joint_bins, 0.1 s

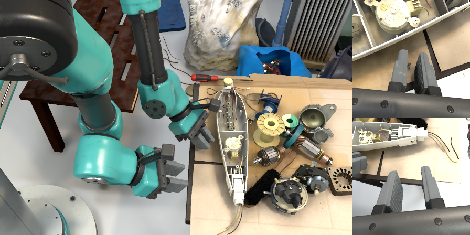R joints -12 57 127 17 -58 157, 589 -117 129, 81 12 -57, 14 -99 0, 30. L joints -10 67 105 2 -29 149, 666 44 38, 58 -36 -73, -52 -85 0, 14. Camera 579 -504 807, 1 64 -77, 100 -2 0

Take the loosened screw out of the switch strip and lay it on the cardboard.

128 128 128 128 128 128 81 127 122 133 130 129 128 109
